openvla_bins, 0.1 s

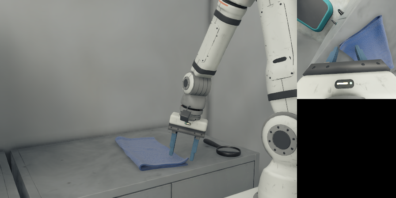R 104 171 934, -17 96 22, -96 -22 19, 54. Camera 337, -1 -99 -14

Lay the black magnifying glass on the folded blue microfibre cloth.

129 120 126 127 121 125 126
